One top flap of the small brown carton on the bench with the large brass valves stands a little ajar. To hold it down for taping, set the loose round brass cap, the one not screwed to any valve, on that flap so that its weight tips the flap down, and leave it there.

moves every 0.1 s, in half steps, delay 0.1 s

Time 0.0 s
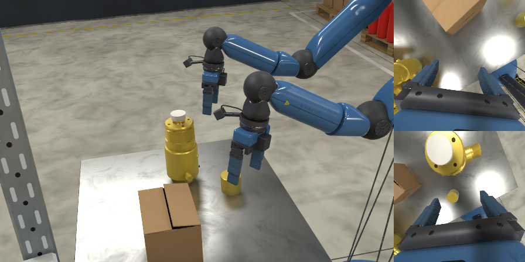C527 R503656600489599497522505597094e582627616 L522654494484599498560511579094e603628509

hold
R507496496501498506500 L503496505503498505500
R517492490501494515500 L507492512507494512500
R529490484501490521500 L512488517510490517500
R535486482502486527500 L515486522513488522500
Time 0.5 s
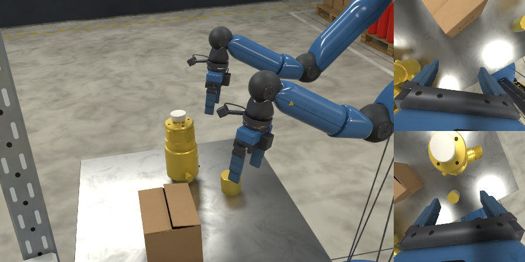C527 R505655598482598497519506598094e585630615 L522653496478597501557512582094e605630510

R538484480503486530500 L515484524516486527500
R538482478503486532500 L514482526516486527500
R536482478501486531500 L514482526516486527500
R536484478501486529500 L515484524516486527500
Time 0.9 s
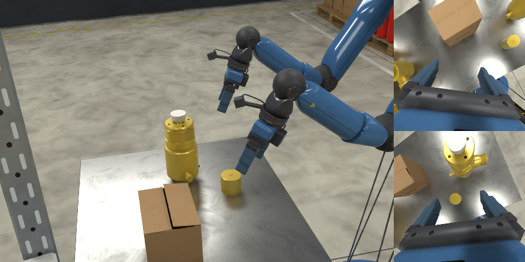C527 R513651594460591495506508599094e599641615 L526649501459591509545512588094e614638511

R536484478503486530500 L513484524516486527500
R538482478503486532500 L513482524516486527500
R539482476503484532500 L515480524516488527500
R539482476501484531500 L517480525516488527500
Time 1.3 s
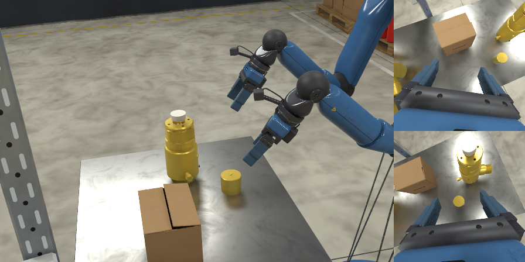C527 R523647588438578490492506599094e618651617 L529645507438577514532509594094e629647513

R539482476501486531500 L517482525517486525500
R541482477503486532500 L515480524517486525500
R536482480502488527500 L512482519513488524500
R527486484501490521500 L511486515510490519500
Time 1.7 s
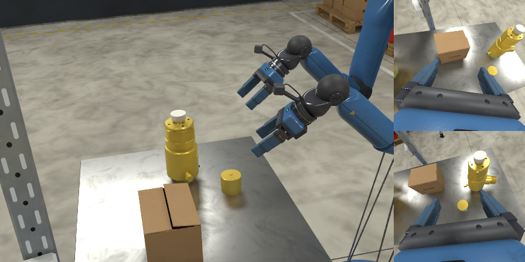C527 R532643583423562484480501598094e633655621 L532641512423562515521502598094e640652517

R515492491501494513500 L506492510507494512500
R505498497
hold
hold
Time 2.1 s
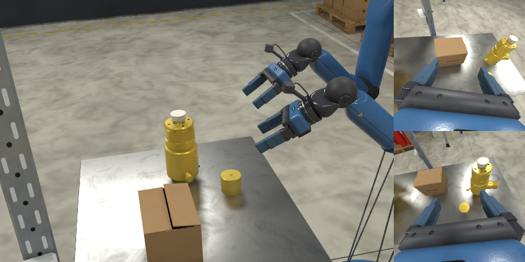C527 R534642582420558482478500598094e637656623 L533640513419557514518500598094e644653518

R500500500 L500500500
R502502500 L502502500
R502508500e502510500 L502508500e500510500
R502518500e502522500 L502518500e498520500
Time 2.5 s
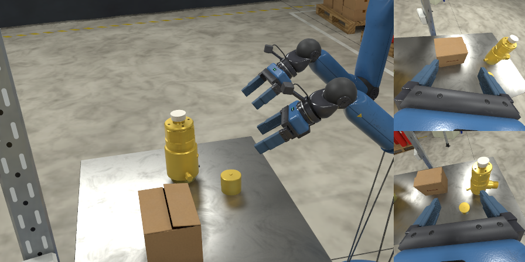C527 R533643582420558482478500598094e637657623 L533641513419557514518500598094e644654518

R500528500e500532500 L500528500e498530500
R498536500e502538500 L498536500e498536500
R498544500e503540503 L498544500e502540500
R500548500e507540504 L500548500e506542501
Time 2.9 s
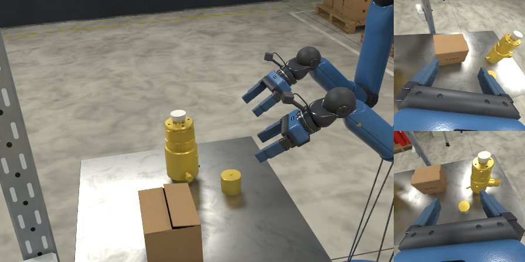C527 R533650582420558482478500598094e637662623 L533647513419557514518500598094e644659518

R502546500e507540504 L502546500e504540501
R502542500e503540503 L502540500e502540500
R500536500e500540500 L502536500e498540500
R500536500e500540500 L500536500e498540500
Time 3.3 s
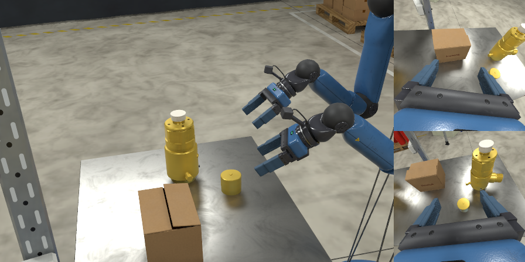C527 R534660582420558482478500598094e638671623 L533658513419557514518500598094e645668518

R500538500e502540500 L498540500e500540500
R500538500e502540500 L500538500e498540500
R500540500e502540500 L502538500e500540500
R500538500e502540500 L500538500e500540500
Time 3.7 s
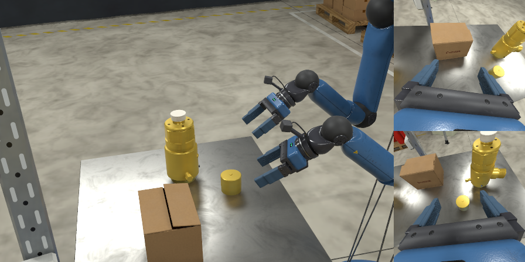C527 R533669582420558482478500598094e638680623 L533666513419557515518500598094e645677518

R500536500e500540500 L500536500e498538500
R500538500e502540500 L500538500e500540500
R500538500e502540500 L500538500e500540500
R500540500e502540500 L500540500e500540500
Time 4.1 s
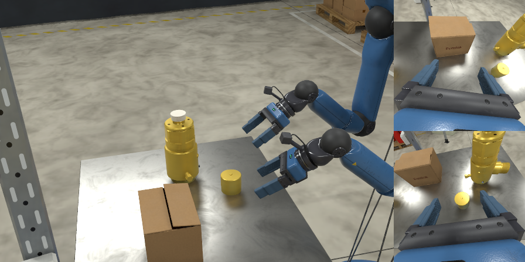C527 R533678582420558482478500598094e638689623 L533675513419557514518500598094e645686518

R500540500e502540500 L500540500e500540500
R502540500e502540500 L502540500e500540500
R500538500e502540500 L502538500e500540500
R500536500e500540500 L500536500e498540500
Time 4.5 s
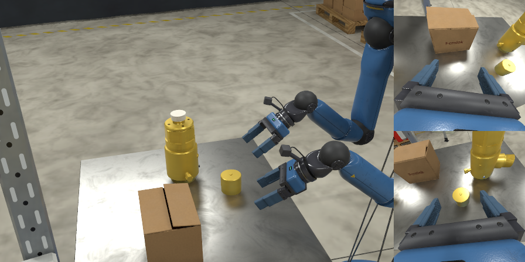C527 R534686582420558482478500598094e638698623 L533684513419557515518500598094e645695518

R500536500e500540500 L500536500e498540500
R500538500e502540500 L500538500e500540500
R500538500e502540500 L500538500e500540500
R500538500e500540500 L500538500e498540500
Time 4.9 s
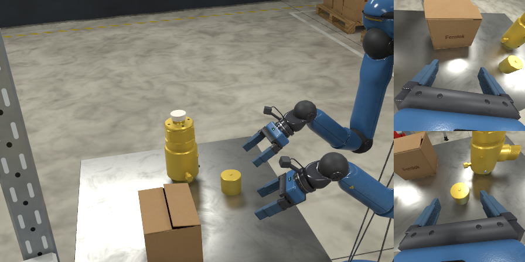C527 R533695582420558482478500598094e638706623 L533693513419557514518500598094e645704518

R500532500e498540500 L500534500e496540499
R500524500e495538497 L500524500e492536498
R500516500e496524499 L500514500e494522499
hold
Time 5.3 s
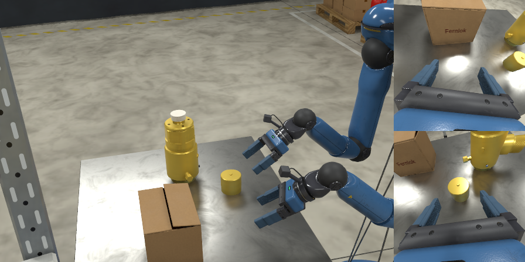C527 R533702582420558482478500598094e637715623 L533699513419557514518500598094e644712518

L502502500
hold
hold
hold
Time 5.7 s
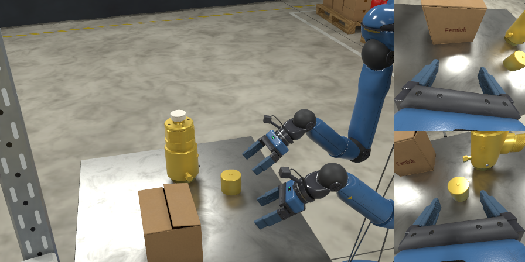C527 R533702582420558482478500598094e637716623 L533700513419557514518500598094e644713518

R483514494500504502500
R464526489500508502500
R450534486500512500500
R444540486500514500500
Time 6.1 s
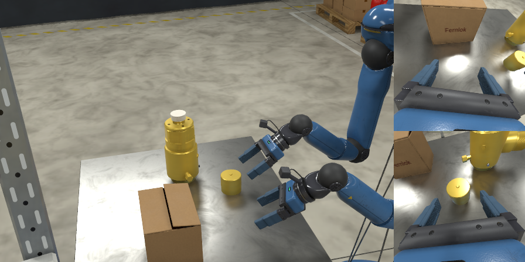C527 R528706581419557485482500598094e635716622 L533700513419557514518500598094e644713518

R441542488
R445540489
R456530493
R466522496
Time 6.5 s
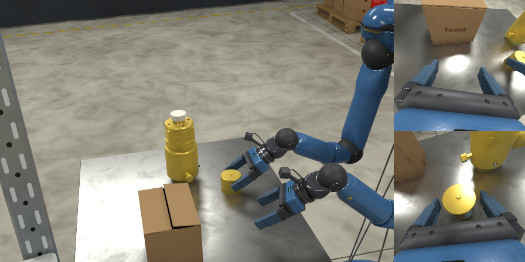C527 R514715578419557490487500599094e627714618 L533700513419557514518500598094e644713518

R474518498
R478516497
hold
R498502500
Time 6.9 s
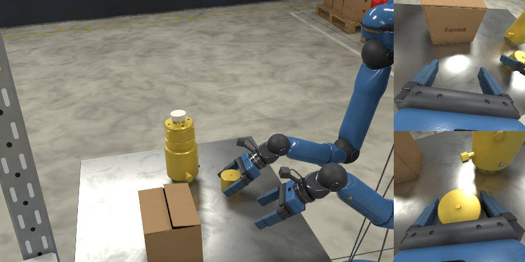C527 R510719577419557489487500599094e625713617 L533700513419557514518500598094e644713518

hold
R500500502500502500466
hold
hold
hold
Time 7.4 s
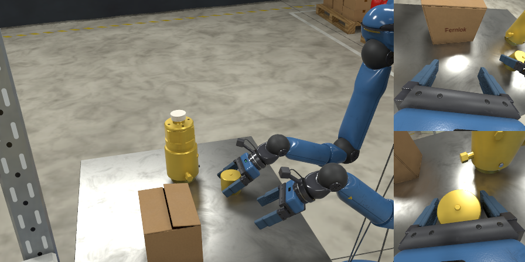C527 R510719577419557490488500599094e624713617 L533700513419557514518500598094e644713518

hold
hold
hold
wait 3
R502472499
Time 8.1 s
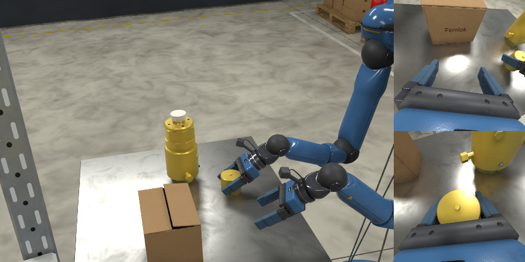C527 R510719577419557490488500599074e624713617 L533700513419557514518500598094e644713518

R502444499
R500412498500496502500
R502396499500494502500
R502406500500494500500
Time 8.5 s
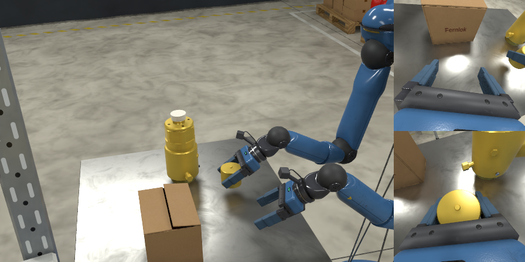C527 R510709577419557489487500599074e621712615 L533700513419557514518500598094e644713518

R500430500500496500500
R500460500
hold
hold
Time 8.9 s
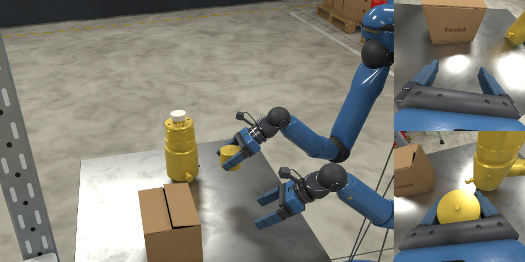C527 R510694577419557486483500599074e615709613 L533700513419557514518500598094e644713518

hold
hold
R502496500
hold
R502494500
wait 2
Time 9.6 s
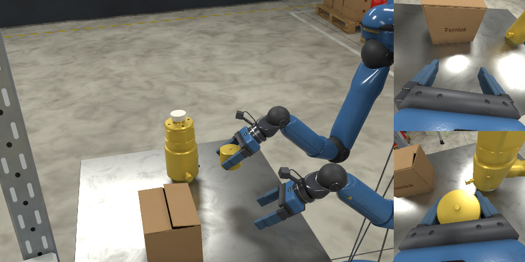C527 R510694577419557486484500599074e615709612 L533700513419557514518500598094e644713518

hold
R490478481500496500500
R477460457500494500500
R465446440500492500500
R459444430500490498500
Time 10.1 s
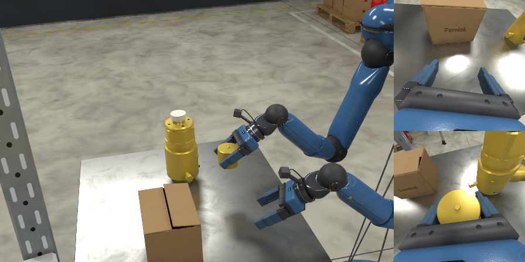C527 R507689573419557485481500598073e610706610 L533700513419557514518500598094e644713518

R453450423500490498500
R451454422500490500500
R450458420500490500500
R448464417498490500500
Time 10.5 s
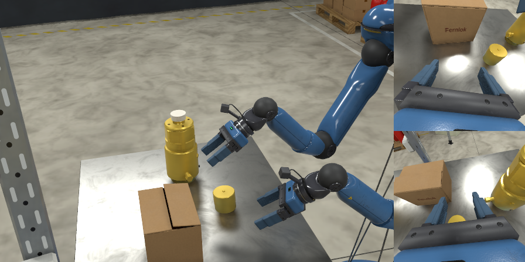C527 R495677554421557478473500596060e594692596 L533700513419557514518500598094e644713518

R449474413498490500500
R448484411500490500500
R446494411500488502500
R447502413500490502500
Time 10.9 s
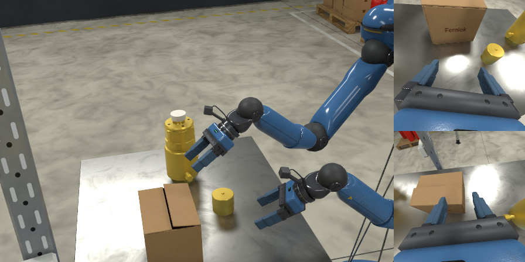C527 R485672537423558473467500594060e587681589 L533700513419557514518500598094e644713518

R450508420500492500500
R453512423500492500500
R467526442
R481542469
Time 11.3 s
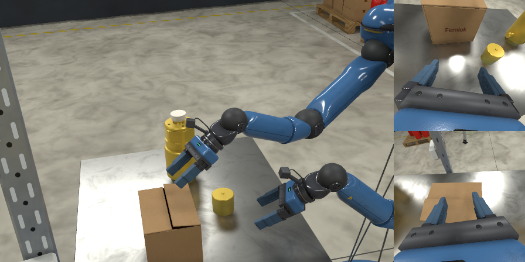C527 R473673518425558468461500592060e580663581 L533700513419557514518500598094e644713518

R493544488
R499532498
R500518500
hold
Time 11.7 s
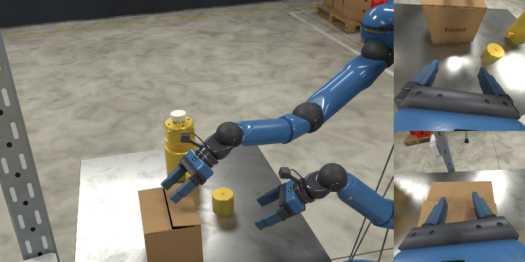C527 R471680514425557468460500592060e579659579 L533700513419557514518500598094e644713518

hold
R524494518500500500534
R551488537500502500500
R570488552500504500500
